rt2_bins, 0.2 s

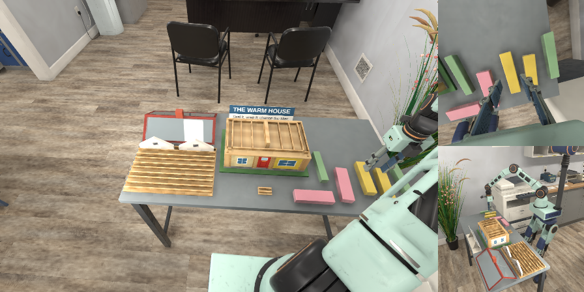R 455 -401 91, 0 1 -100, -2 -100 -1, 50. Base. Camera -4 141 729, 63 5 -78, 7 -100 0

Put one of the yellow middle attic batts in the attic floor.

0 129 128 104 128 128 128 163 128 128 128
